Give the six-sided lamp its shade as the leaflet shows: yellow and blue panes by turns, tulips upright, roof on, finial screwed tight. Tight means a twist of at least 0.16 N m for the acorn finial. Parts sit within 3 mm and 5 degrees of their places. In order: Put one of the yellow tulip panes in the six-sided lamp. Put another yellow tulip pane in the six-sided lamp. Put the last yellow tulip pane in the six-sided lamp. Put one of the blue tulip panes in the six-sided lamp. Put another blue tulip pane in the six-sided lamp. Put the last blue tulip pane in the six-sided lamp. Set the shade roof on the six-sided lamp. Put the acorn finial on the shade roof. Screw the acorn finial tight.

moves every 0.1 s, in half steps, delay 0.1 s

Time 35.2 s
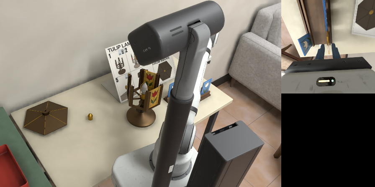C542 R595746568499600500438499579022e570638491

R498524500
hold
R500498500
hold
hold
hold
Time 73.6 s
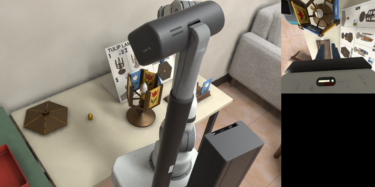C542 R538699527499600500439499579022e543599443

R584498528
R584498530
R584498530
R584496526
R584494522
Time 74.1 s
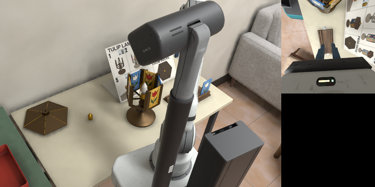C542 R561699535499600500439499579022e550602450

R588498522
R592502526
R592502528
R590500528
R586504528
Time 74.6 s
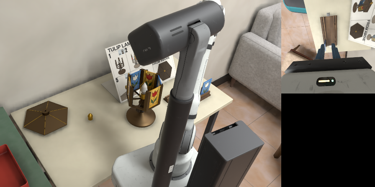C542 R588698542499600500439499579022e562608460

R582512528
R568534525
R553556518
R535576512
R521586507
